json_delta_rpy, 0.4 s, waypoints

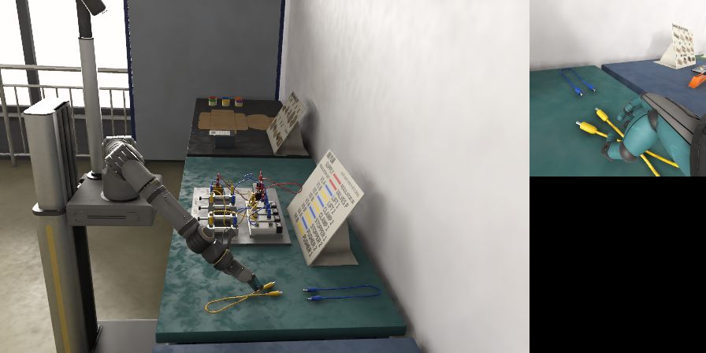R 513 -396 34, 51 34 -79, 55 -83 0, 13, tips 15 21 90, 14 57 91, 6 37 62. Base. Camera 403 -1470 832, 10 92 -39, 99 -8 6

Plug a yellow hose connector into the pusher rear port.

{"arm": {"position": {"x": 40.8, "y": 28.4, "z": -29.1}, "rotation": {"roll": -3.8, "pitch": 4.8, "yaw": 0.4}, "thumb": {"thumb_x": -0.5, "thumb_y": -0.5, "thumb_z": 0.0}, "index": {"index_x": -0.1, "index_y": 0.1, "index_z": 0.0}, "middle": {"middle_x": 0.0, "middle_y": 0.0, "middle_z": 0.1}}, "base": {"forward": 0.1, "left": 0.1, "turn_left": 0.0}}
